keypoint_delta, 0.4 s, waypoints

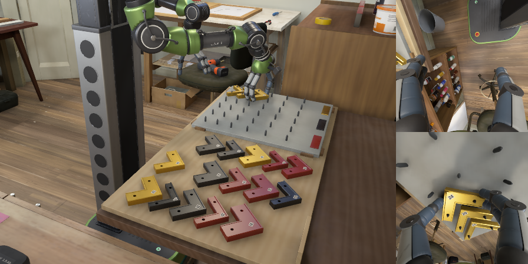R 245 484 1200, 0 100 0, -79 0 -62, 67, tips 0 -42 145, 12 39 146, -12 45 147. L -5 464 1381, 19 96 -19, -76 27 59, 126, tips 0 75 145, 12 -74 147, -12 -74 147. Base. Camera 1420, 2 48 88, 100 -3 0

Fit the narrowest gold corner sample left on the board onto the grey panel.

R499492499506499504498501496t500497500i500504500m500503500 L499500501502501499502500499 B500500500
